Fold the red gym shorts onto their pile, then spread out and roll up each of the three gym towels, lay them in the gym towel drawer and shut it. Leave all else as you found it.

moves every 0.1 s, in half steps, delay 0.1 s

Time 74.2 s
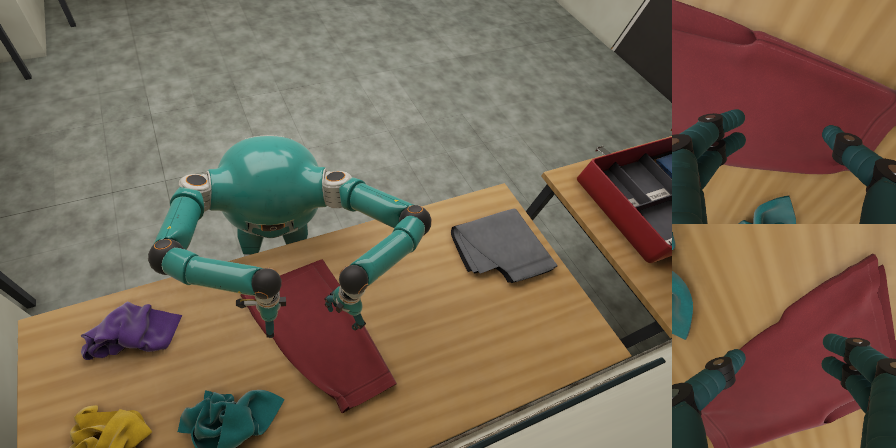C557 R479799357499600500485500599069t500456645i512542646m488542647e411759382 L531799362500600499569500428070t500544645i512457647m488457647e579756418

R543504484499470498500 L515504537500530500500
R543504484499470498500 L515504537500530500500
R540504486500472500500 L514504533502528499500
R524502491498482501500 L509502520502518499500
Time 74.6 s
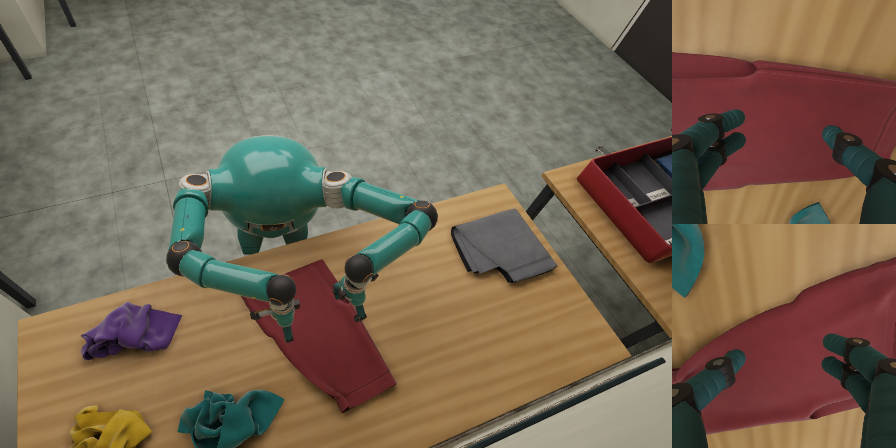C557 R488800353500600501463499593069t500456645i512542646m488542647e422761382 L535800370500600499551499414070t500544645i512457647m488457647e585758423

L505500507
hold
hold
R504524501t500501500i500499500 L498522501t500497500i500503500m500503500
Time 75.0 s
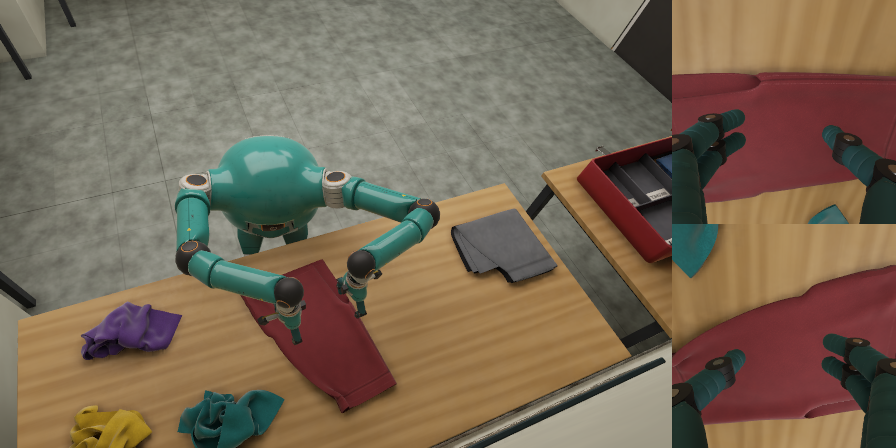C557 R491801352499600500455500590069t500456645i512542646m488542647e426762383 L536801373500600500544500410070t500544645i512457647m488457647e587759425

R509546501t500507500i500495500m500495500 L494544500t500493500i500505500m500505500
R511556500502500499500t500503500i500498500m500498500e497522492 L494554500t500498500i500503500m500503500e504510501
R511554502t500509500i500493500m500493500 L494552502501498502500t500491499i500507499m500507499
R510552505499498498500t500499500i500500501m500499500 L494550502t500502500i500499500m500499500
